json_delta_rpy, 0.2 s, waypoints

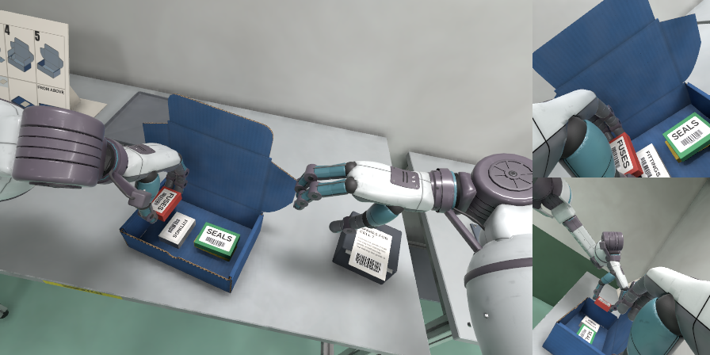R 769 -205 210, -12 52 -85, -19 83 53, 66, tips 21 15 153, 30 101 154, 6 101 154. L 689 83 123, 0 0 -100, -99 -11 0, 58, tips 22 -18 153, 29 -97 154, 5 -97 154. Base. Camera 454 -207 599, 63 23 -74, 46 -88 13

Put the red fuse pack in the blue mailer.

{"right": {"position": {"x": -0.2, "y": 0.6, "z": 0.5}, "rotation": {"roll": 0.0, "pitch": -0.1, "yaw": 0.0}, "grip": 0.56, "thumb": {"thumb_x": 0.2, "thumb_y": 0.6, "thumb_z": 0.0}, "index": {"index_x": 0.0, "index_y": -0.3, "index_z": 0.0}, "middle": {"middle_x": 0.0, "middle_y": -0.4, "middle_z": 0.0}}, "left": {"position": {"x": 6.7, "y": -17.4, "z": -27.0}, "rotation": {"roll": -0.1, "pitch": 0.5, "yaw": 0.5}, "grip": 0.37, "thumb": {"thumb_x": 1.0, "thumb_y": -19.4, "thumb_z": -2.8}, "index": {"index_x": -0.2, "index_y": 12.8, "index_z": -1.8}, "middle": {"middle_x": 0.3, "middle_y": 7.5, "middle_z": -1.6}}}
